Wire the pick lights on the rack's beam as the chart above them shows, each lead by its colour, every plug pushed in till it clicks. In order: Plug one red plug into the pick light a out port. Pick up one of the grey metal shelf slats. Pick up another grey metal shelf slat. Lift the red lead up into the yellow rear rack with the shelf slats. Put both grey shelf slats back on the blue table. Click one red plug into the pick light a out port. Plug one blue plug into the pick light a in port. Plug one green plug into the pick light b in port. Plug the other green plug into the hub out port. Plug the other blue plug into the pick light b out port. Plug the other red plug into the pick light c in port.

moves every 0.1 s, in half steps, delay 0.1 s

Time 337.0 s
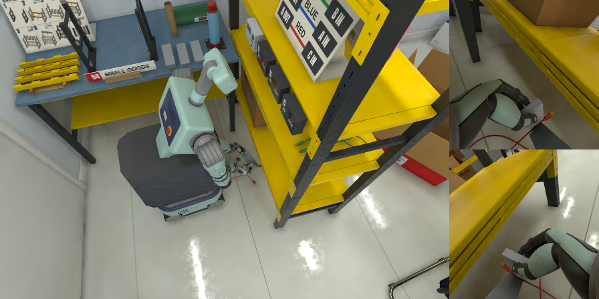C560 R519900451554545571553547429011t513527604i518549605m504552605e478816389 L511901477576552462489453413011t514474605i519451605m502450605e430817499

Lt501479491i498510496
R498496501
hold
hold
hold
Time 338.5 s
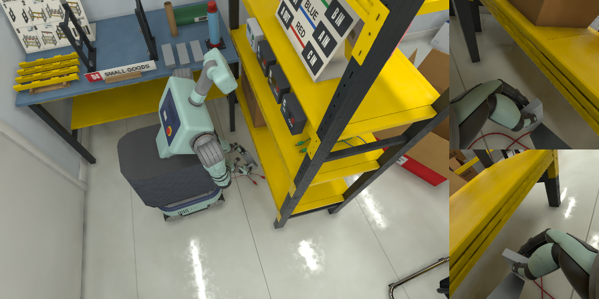C560 R520900451555545571553547429011t513527604i518549605m504553605e478816389 L511901477576552462489452413010t514473604i517451605m502450605e430817499

hold
R500498496501500502500e509500499 L495496503500498500500
R500498488499502503500 L489498509500496504500
R501500481496502505500 L483498515501496506500
R502502476492502507500 L477500520502494508500
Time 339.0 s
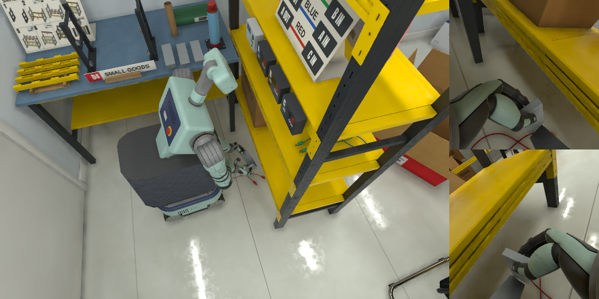C560 R520901449555547570552547428010t514528604i518549605m504552605e479816388 L510901479576554464492453412010t513473604i518451605m502450605e429817499

R503504473491502505500 L476502526504490511500
R501508469490502506500 L473504530505490513500t500480492i499512495m502510495
R500508472489502509500 L472506528505490513500
R499508478489504509500 L475506528505488513500
R497510483489502509500 L477506527505488513500
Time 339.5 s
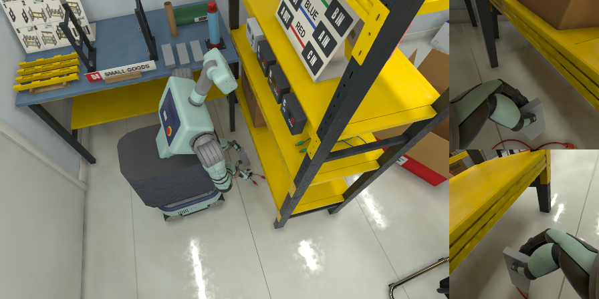C560 R520904441552557563547543423009t515528604i518550605m504551604e479816384 L502903486572564473505457410009t513472604i517451605m504450605e424817500

R496510489492502509500 L478508526505490513500
R497510490493502511500 L480510525502496515500
R498510492494500513500 L483512526496500516500i500511496m500509496
R496510493496500514500t501519493i498488496m500492497 L485512525494500517500e507500524
R494512494496500514500 L484514523496500516500
